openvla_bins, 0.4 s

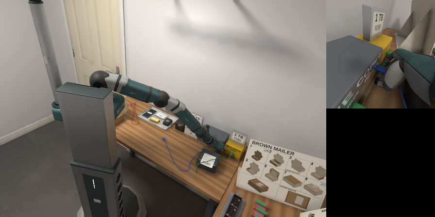R 389 286 1407, 21 52 83, 85 32 -41, 4, tips 16 34 106, 18 60 106, 6 46 63. Base. Camera 1005, 6 -84 -54

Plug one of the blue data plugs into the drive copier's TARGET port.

130 126 130 129 127 127 0 128 128 128 128 128 128 128 128 128 128 128 128
